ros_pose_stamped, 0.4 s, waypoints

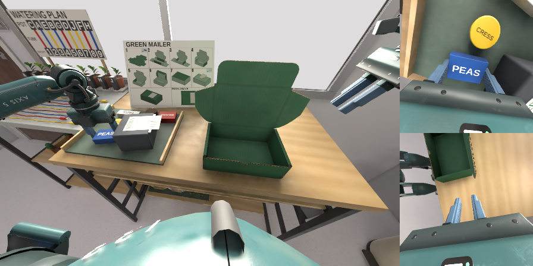R 455 -304 193, 0 42 -91, 100 -1 0, 24. L 417 406 25, 0 0 -100, 25 -97 0, 74. Base. Head 8 43. Camera 111 12 371, 72 10 -68, 14 -99 0
right_pose: {position: {x: 0.4552, y: -0.3043, z: 0.1931}, orientation: {x: -0.695, y: -0.686, z: -0.153, w: 0.153}}
right_gripper: {position: 0.0244}
left_pose: {position: {x: 0.4173, y: 0.4059, z: 0.0248}, orientation: {x: 0.992, y: 0.126, z: 0.000, w: 0.000}}
left_gripper: {position: 0.0740}
base: {forward: 0.0000, left: 0.0000, turn_left: 0.000}
head: {pan: 0.141, tilt: 0.750}

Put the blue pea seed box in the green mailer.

left_pose: {position: {x: 0.4177, y: 0.3962, z: 0.1012}, orientation: {x: 0.992, y: 0.126, z: 0.000, w: 0.000}}
left_gripper: {position: 0.0612}
base: {forward: 0.0000, left: 0.0001, turn_left: 0.000}
head: {pan: 0.138, tilt: 0.748}
